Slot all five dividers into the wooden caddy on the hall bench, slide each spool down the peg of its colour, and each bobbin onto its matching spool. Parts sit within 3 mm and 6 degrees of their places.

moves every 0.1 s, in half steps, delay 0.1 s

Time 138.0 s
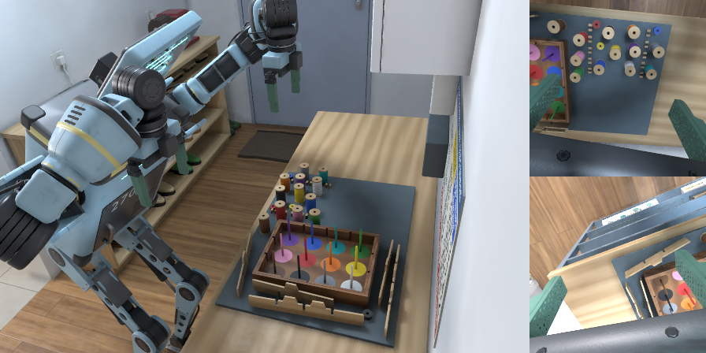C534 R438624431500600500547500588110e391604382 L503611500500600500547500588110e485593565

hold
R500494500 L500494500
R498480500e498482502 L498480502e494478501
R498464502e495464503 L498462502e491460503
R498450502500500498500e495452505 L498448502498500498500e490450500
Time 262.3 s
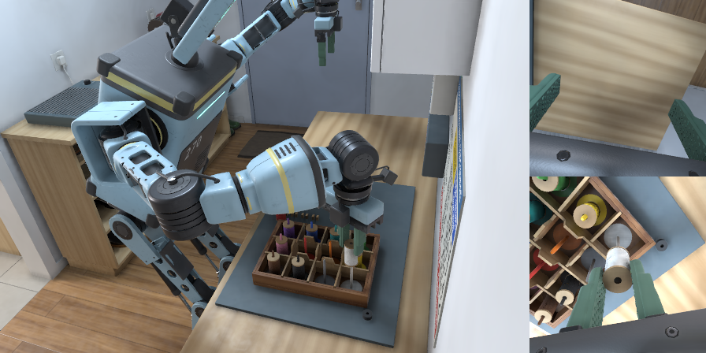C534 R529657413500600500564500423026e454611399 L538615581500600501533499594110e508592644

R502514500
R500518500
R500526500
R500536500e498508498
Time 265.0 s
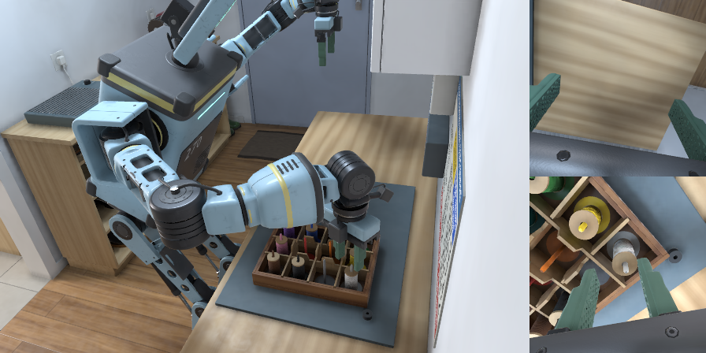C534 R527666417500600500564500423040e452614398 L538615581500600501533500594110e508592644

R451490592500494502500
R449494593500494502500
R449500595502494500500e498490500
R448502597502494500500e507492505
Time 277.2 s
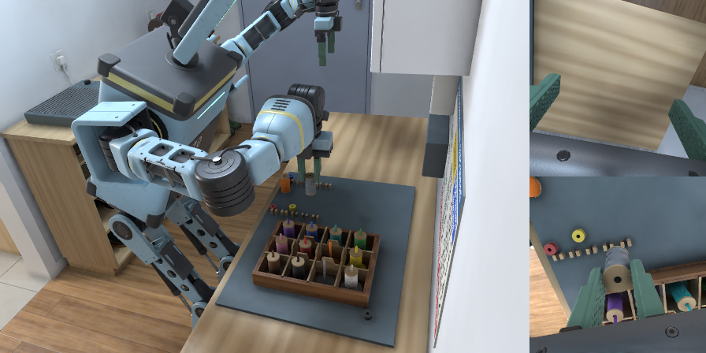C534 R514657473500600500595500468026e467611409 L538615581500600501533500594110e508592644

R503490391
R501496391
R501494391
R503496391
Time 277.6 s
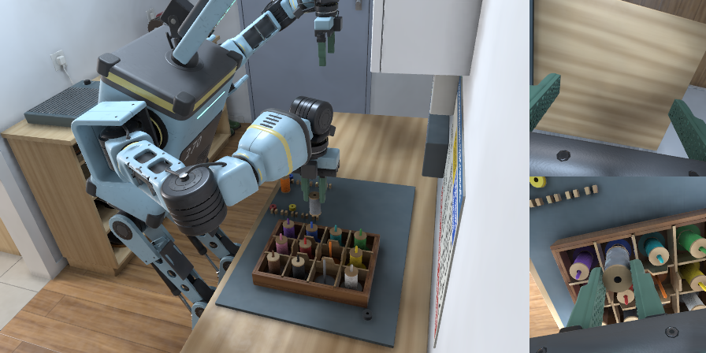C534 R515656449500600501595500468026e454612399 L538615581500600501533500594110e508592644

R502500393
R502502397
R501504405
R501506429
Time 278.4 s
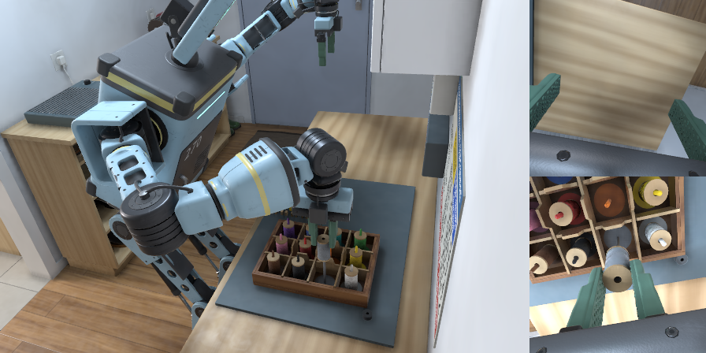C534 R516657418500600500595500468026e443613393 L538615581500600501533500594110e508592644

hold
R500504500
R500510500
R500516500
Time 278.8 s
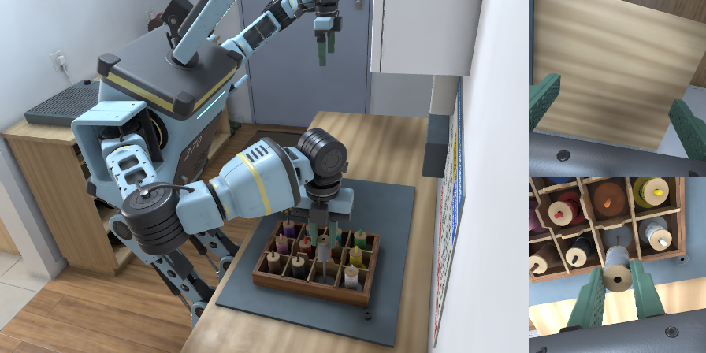C534 R516657418500600500595500468026e443613393 L538615581500600501533499594110e508592644

R500518502
R500526502
R500536500
R500544498
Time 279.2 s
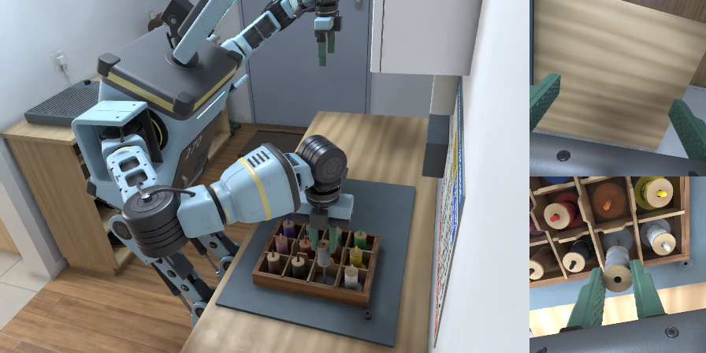C534 R516662418500600500595500468026e443616393 L538615581500600501533500594110e508592644

R500546498
R500544500
R500538500500500498500
R500528500
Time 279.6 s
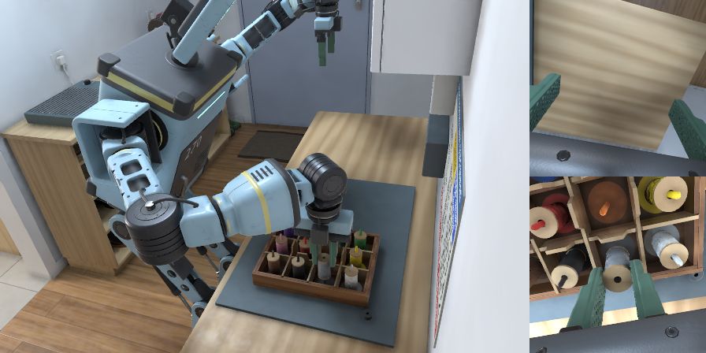C534 R516672418500600500595500468026e443620393 L538615581500600501533500594110e508592644

R500520500
R500512500
R500506500
R500502500
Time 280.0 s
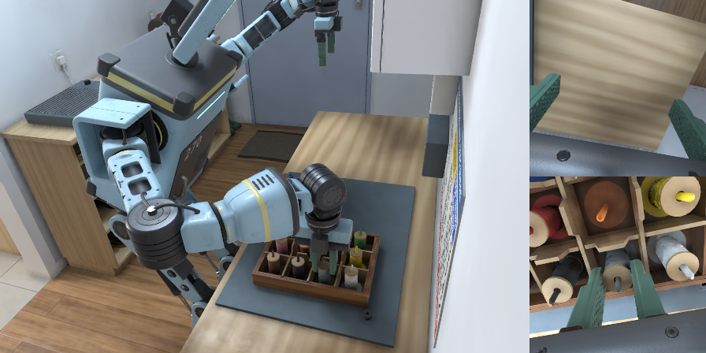C534 R516676418500600500595500468026e442621393 L538615581500600501533500594110e508592644

hold
hold
R500502500500500500514
R500502500500500500510
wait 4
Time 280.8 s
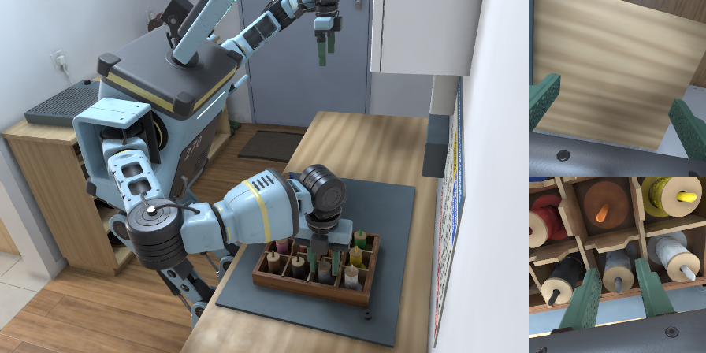C534 R516676418500600500595500468036e442621393 L538615581500600501533500594110e508592644

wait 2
R500480500
R500460502500500500504
R498454510
R496460526
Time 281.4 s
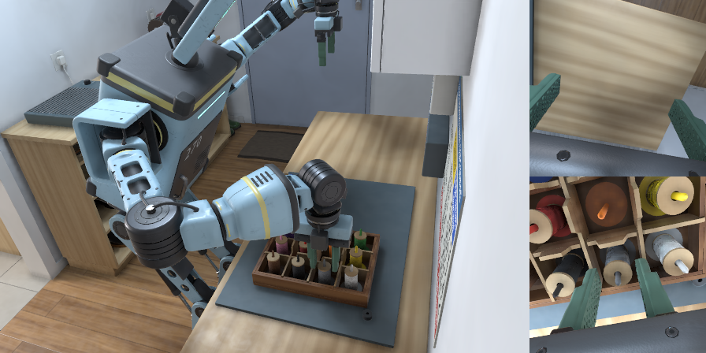C534 R516671418500600500595500468040e443619393 L538615581500600501533499594110e508592644

R489472557e515482506
R485484585
R483492598
R482494602
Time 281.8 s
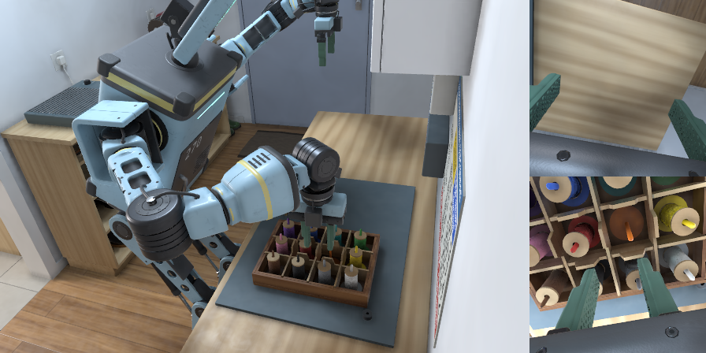C534 R513665432500600500595500468040e446616395 L538615581500600501533499594110e508592644

R482498604
R482500602
R480502602
R480504602e551494536
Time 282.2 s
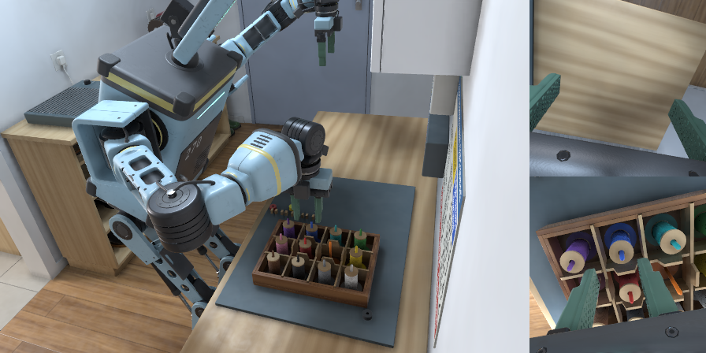C534 R509665454500600500595500468040e456617400 L538615581500600501533499594110e508592644

R482504604
R482504604
R480506604
R482506602
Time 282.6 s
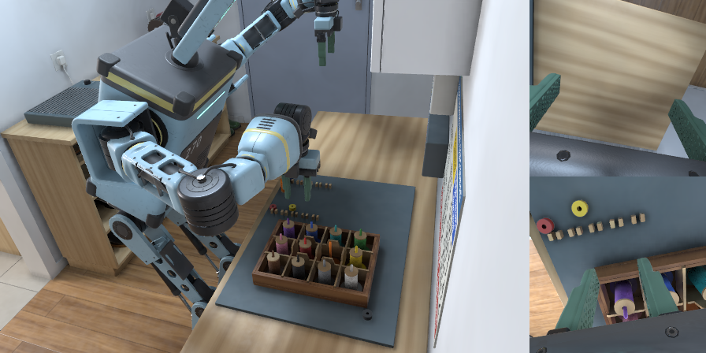C534 R504666477500600499595500468040e468616411 L538615581500600501533499594110e508592644

R482508602
R482510600
R481512596e548500570
R482514586
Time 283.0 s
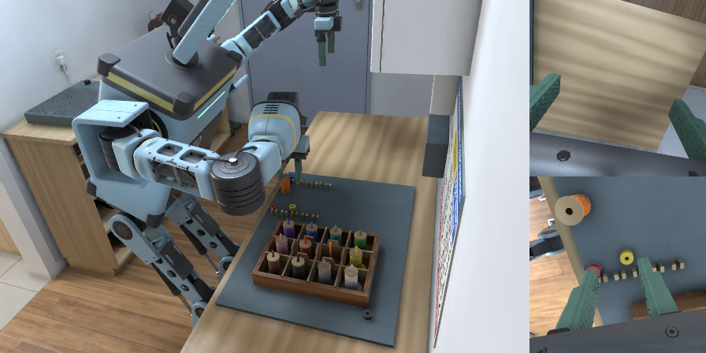C534 R500668499500600499595500468040e480617427 L538615581500600501533499594110e508592644

R488514563
R494514540
R497510520
hold
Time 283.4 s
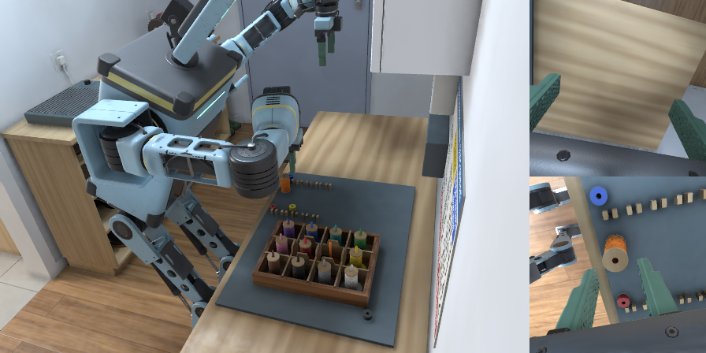C534 R497670511500600499595500468040e485618435 L538615581500600501533499594110e508592644

hold
hold
R502508498
R502518498
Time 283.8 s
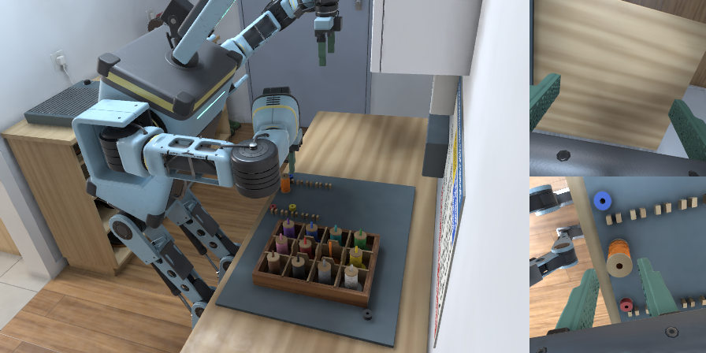C534 R497671511500600500595500468040e485618435 L538615581500600501533499594110e508592644

R502526498
R500530498
R500524500
R500514500
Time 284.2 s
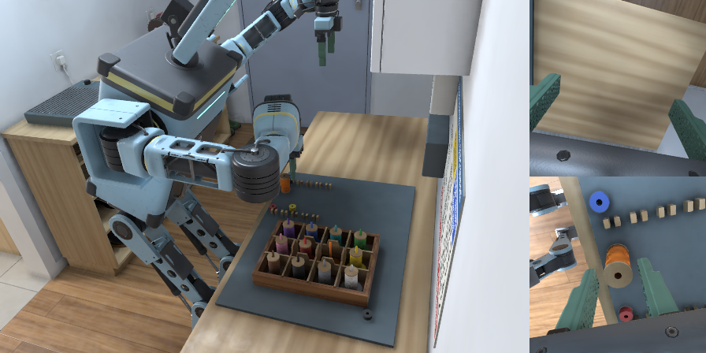C534 R498677511500600500595500468040e484622435 L538615581500600501533500594110e508592644

hold
hold
R500500500500500498481
hold
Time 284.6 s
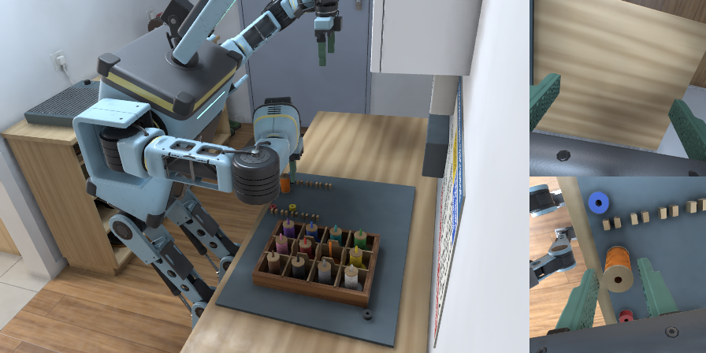C534 R498678511500600500595500468039e484622435 L538615581500600501533500594110e508592644

hold
hold
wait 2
R501478496500500500490
R504456486
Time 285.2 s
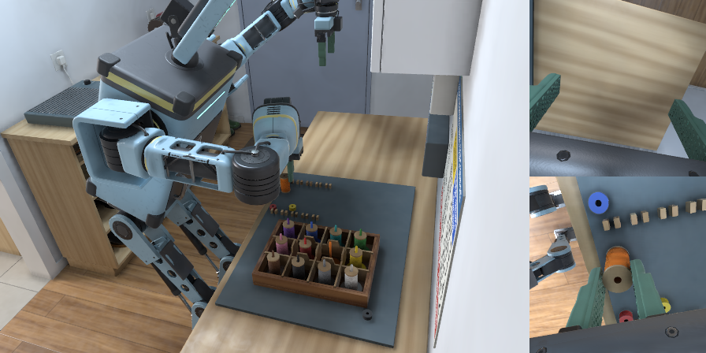C534 R498677511500600500595500468027e484621434 L538615581500600501533500594110e508592644

R510440459
R517438432
R523446415
R527460405500500502500
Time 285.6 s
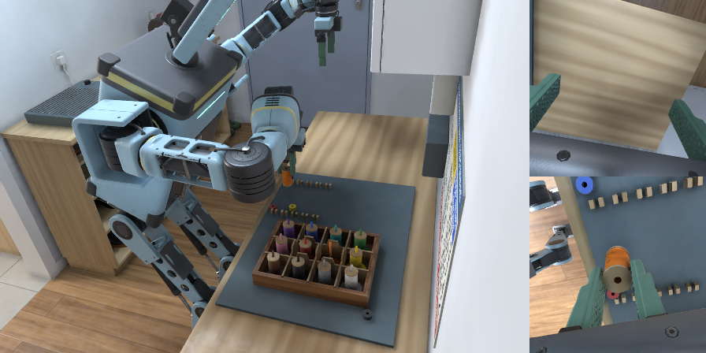C534 R501665500501600500595499468026e479615424 L538615581500600501533500594110e508592644

R528470399
R528476397
R528480397
R528484397
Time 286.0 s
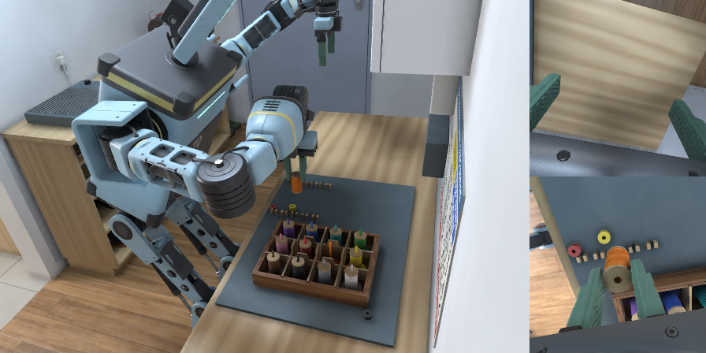C534 R507658479500600500595500468026e468613410 L538615581500600501533500594110e508592644

R528488395e450490456
R528492395
R528494397
R528496397
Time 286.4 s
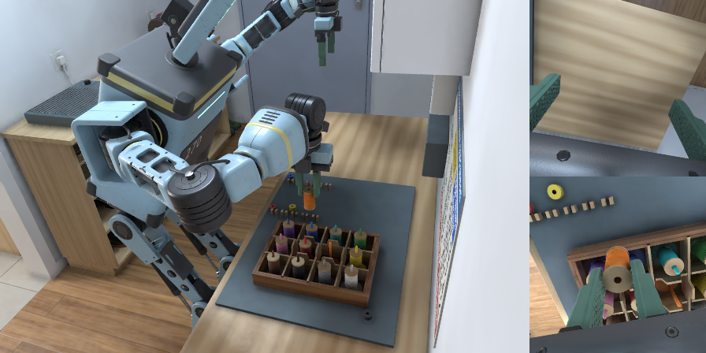C534 R513656456500600500595500468026e457612402 L538615581500600501533500594110e508592644

R528498401
R524502409
R519504430
R513506455
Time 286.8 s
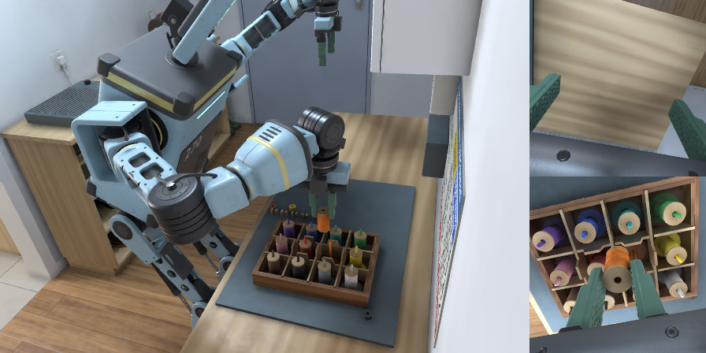C534 R519656435500600501595500468026e452613398 L538615581500600501533500594110e508592644

R505504479498500500500
hold
hold
hold
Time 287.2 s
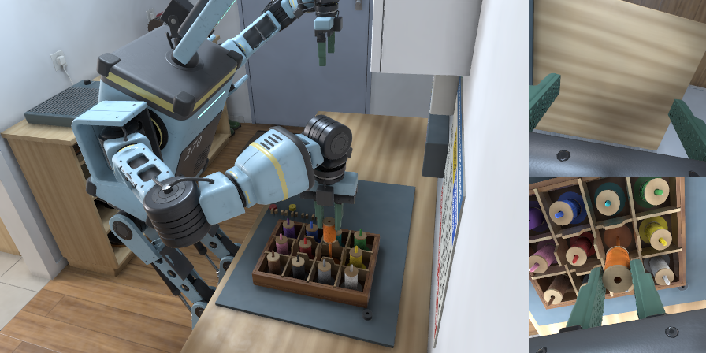C534 R520657431500600500595500468026e452614398 L538615581500600501533500594110e508592644

R502504500
R502510502
R502516502
R500518500
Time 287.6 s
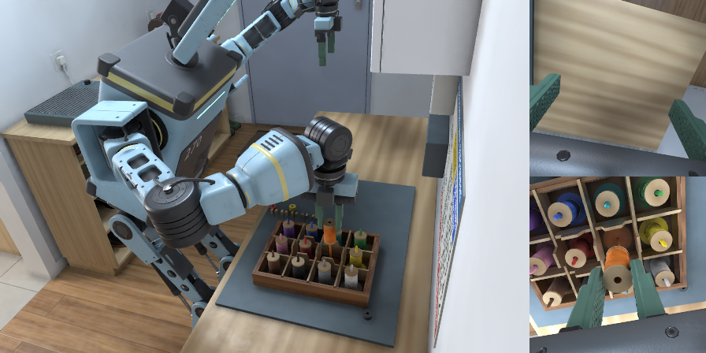C534 R521658432500600500595500468026e452614398 L538615581500600501533499594110e508592644

R500526500
R500536500
R500544500
R500548500
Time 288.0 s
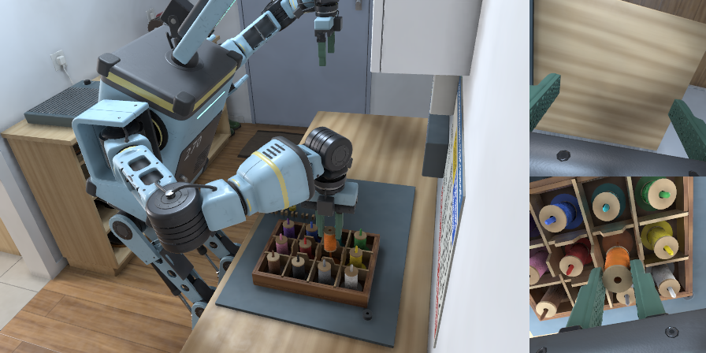C534 R521666432500600500595500468026e452618398 L538615581500600501533500594110e508592644

R500544500
R500538500
R500528500
R500520500
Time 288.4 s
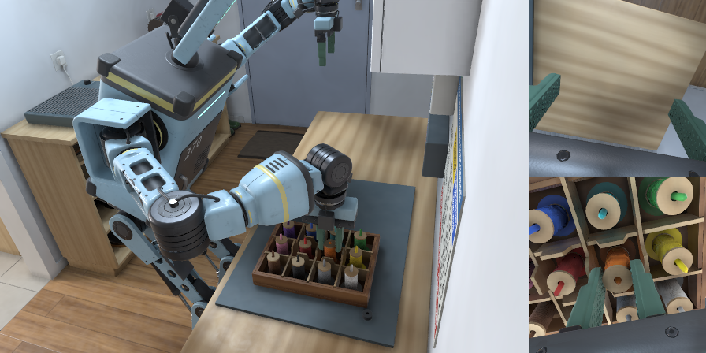C534 R521674432500600500595500468026e451622398 L538615581500600501533499594110e508592644

R500512500
R500506500
hold
hold
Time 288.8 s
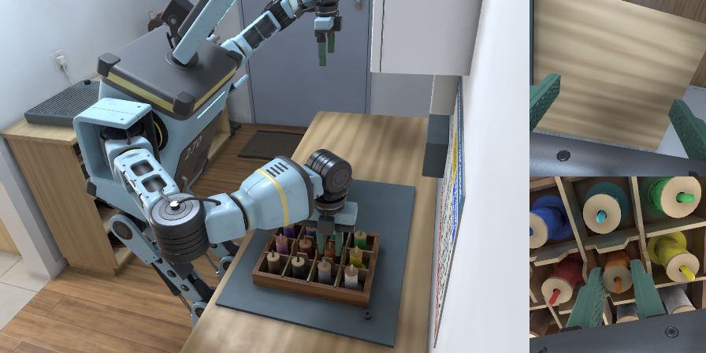C534 R521676432500600500595500468026e451622398 L538615581500600501533500594110e508592644

R500500500500500500514
R500500500500500500505
hold
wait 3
R500482500
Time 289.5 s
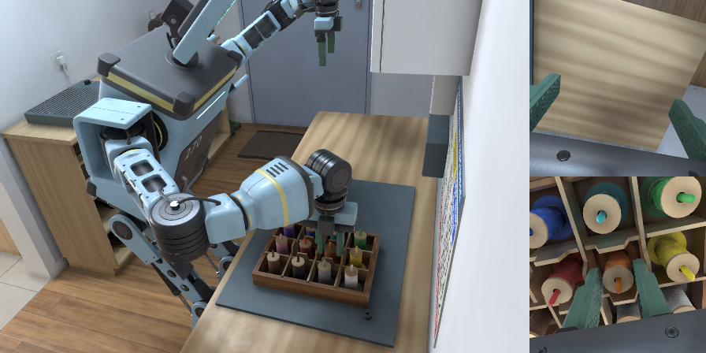C534 R521676432500600500595500468031e451622398 L538615581500600501533500594110e508592644

R500464498500500500505e504478501
R503454494e504472501
R504456484500502500500
R515468458500504500497
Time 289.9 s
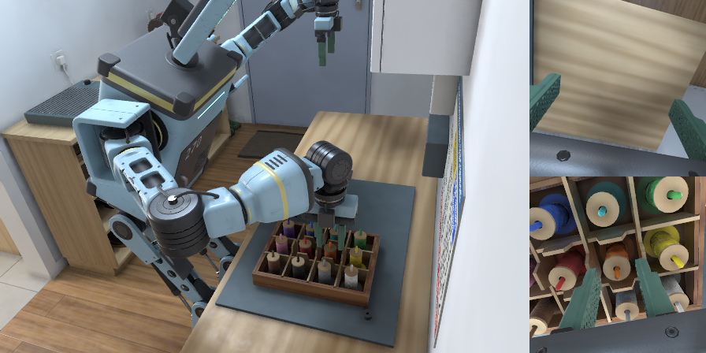C534 R521668431500600500595500468036e451618397 L538615581500600501533500594110e508592644

R525482429500508500500
R532496414500510502500
R533504408500510500500
R533514408500510500500
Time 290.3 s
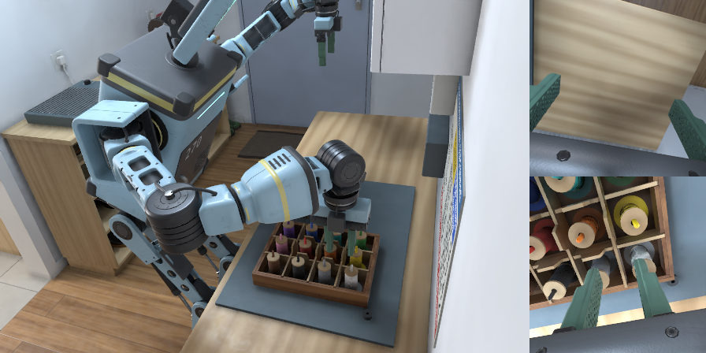C534 R527665415500600500593500463033e452617398 L538615581500600501533499594110e508592644

R532522410500510500500
R528532423498508500500
R521540441498506500500
R513540468
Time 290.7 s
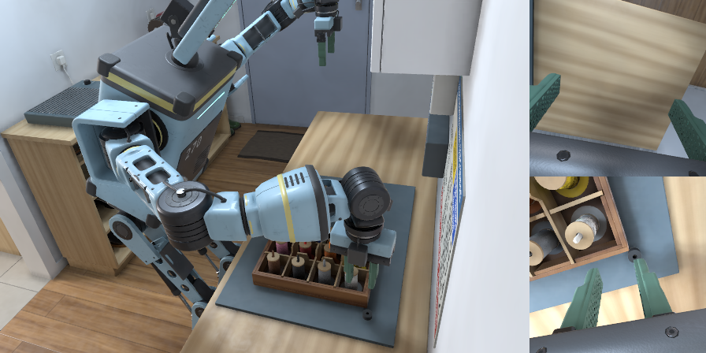C534 R533670397500600500590501456033e457619401 L538615581500600501533499594110e508592644

R504534488
R502520498
hold
hold
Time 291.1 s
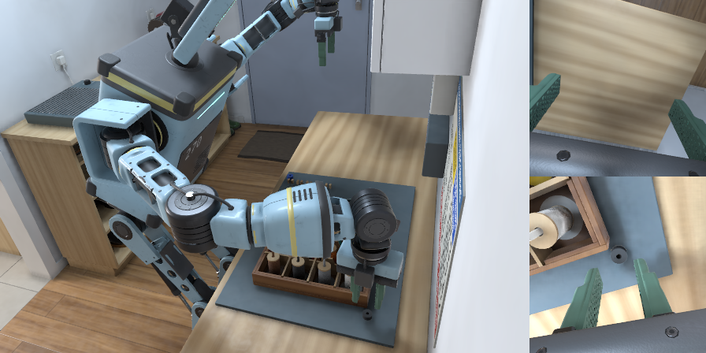C534 R535676395500600500590500456033e458621402 L538615581500600501533499594110e508592644

hold
R500510502500494500500
R502520502500490500500
R502534500500490500500
